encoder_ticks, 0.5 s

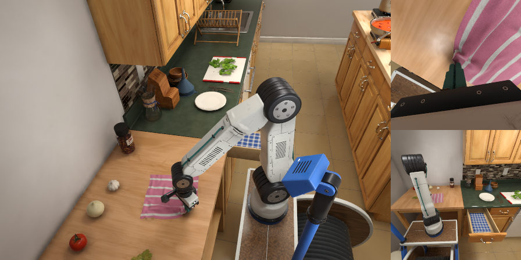R joints -23 -1 137 0 44 -31, 566 113 948, 0 0 -100, 81 -59 0, 2. Camera 305 666 1924, 24 -71 -66, -96 -26 -8
1783,2033,3609,2049,2549,1695,2

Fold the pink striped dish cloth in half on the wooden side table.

1827,2058,3537,2044,2595,1845,0
